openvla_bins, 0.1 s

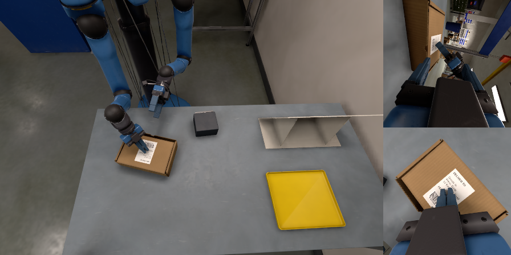R -224 104 840, 41 73 55, -68 64 -35, 6. L -180 -73 850, -22 94 -26, -3 -27 -96, 80. Base. Camera 894, 2 -46 -89

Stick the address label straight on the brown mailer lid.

128 126 126 128 128 128 20 128 128 128 128 128 128 218 128 128 128
